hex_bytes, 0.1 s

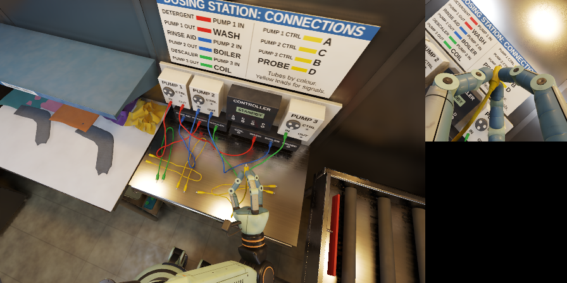R 84 533 184, -6 -36 93, 93 -35 -7, 9, tips 0 -13 146, 11 6 145, -10 7 146. Base. Camera 1909, -2 88 48, 100 2 0

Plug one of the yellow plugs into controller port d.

87B8BA8367268127A4FFF800800800800800800800800800800800800
